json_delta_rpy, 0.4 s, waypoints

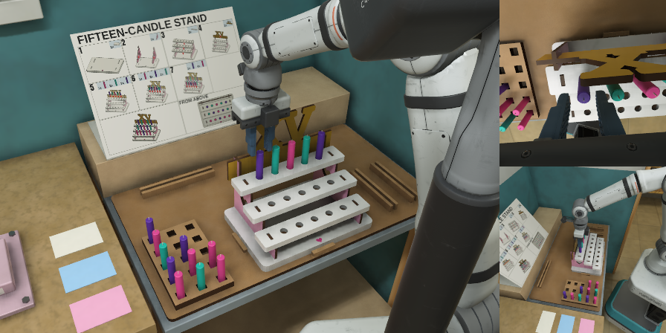R 487 242 1025, 1 0 -100, 40 -92 0, 29. Base. Camera -337 339 1609, 79 -7 -61, -8 -100 1

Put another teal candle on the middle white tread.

{"arm": {"position": {"x": -40.1, "y": 28.2, "z": 8.3}, "rotation": {"roll": 0.1, "pitch": 0.2, "yaw": 0.1}}}
